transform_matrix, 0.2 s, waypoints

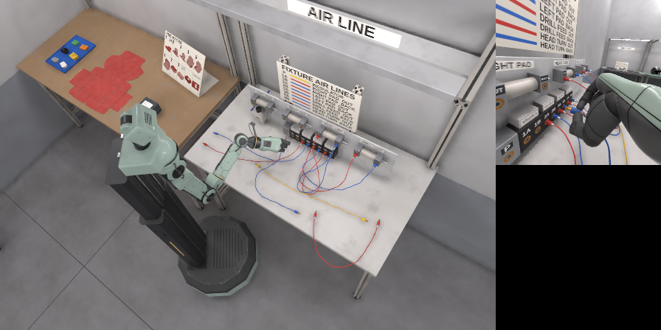R 580 319 163, 55 32 -77, 80 -48 36, 0, tips 23 42 128, 25 67 131, 8 54 76, -13 51 68. Base. Camera 609 -826 1925, -12 50 -86, 99 -2 -15
matrix: 0.259 0.797 0.546 0.580 0.814 -0.485 0.322 0.319 0.521 0.361 -0.774 0.163; gripper: 0.000; thumb: 0.023 0.042 0.128; index: 0.025 0.067 0.131; middle: 0.008 0.054 0.076; ring: -0.013 0.051 0.068
base: 0.000 0.000 0.000

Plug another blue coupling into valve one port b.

matrix: 0.328 0.727 0.604 0.596 0.815 -0.541 0.209 0.338 0.478 0.424 -0.770 0.095; gripper: 0.001; thumb: 0.024 0.050 0.125; index: 0.026 0.059 0.127
base: 0.000 0.000 -0.001
